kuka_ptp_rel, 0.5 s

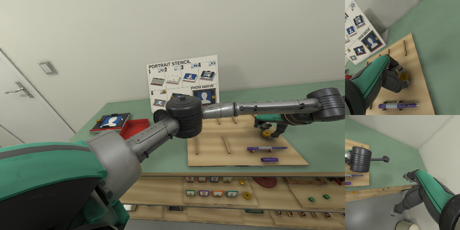R joints 95 52 -49 112 -113 102 -132, 532 -199 242, 0 0 -100, 100 0 0, 96, tips 15 -12 123, 21 106 124, 4 106 125, -13 107 122, -28 104 102. L joints 94 5 -84 65 44 -103 106, 635 25 24, 0 0 -100, -63 -78 0, 12, tips 15 -27 124, 16 -63 125, 6 -44 71, -10 -41 63, -21 -39 57. Torso joints 171. Base. Head 41 26. Camera 167 60 408, 56 59 -58, 64 -76 -14

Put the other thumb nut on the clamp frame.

R: PTP_REL {A1 -0.13, A2 0.07, A3 -0.03, A4 0.07, A5 -0.03, A6 -0.09, A7 0.02}
L: PTP_REL {A1 1.60, A2 0.04, A3 0.09, A4 0.36, A5 1.30, A6 -0.99, A7 -0.30}
L: GRIP(0.0)
L: SET_middle({middle_x 0.1, middle_y -0.2, middle_z -5.1})
L: SET_ring({ring_x 0.2, ring_y -0.9, ring_z -4.7})
L: SET_little({little_x -0.7, little_y -1.5, little_z -3.7})
